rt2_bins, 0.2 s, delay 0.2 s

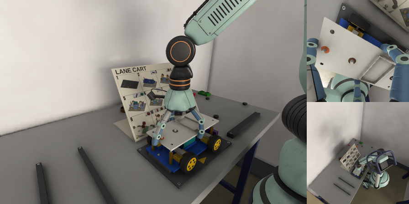R 254 153 91, 0 -5 -100, -1 -100 5, 140, tips 0 -99 137, 59 33 145, -60 32 145. Base. Camera -20 488 360, 71 -60 -37, -64 -77 0

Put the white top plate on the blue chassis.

0 128 128 124 129 129 128 29 128 128 128 128 128 128 128 128 128 128 128 128
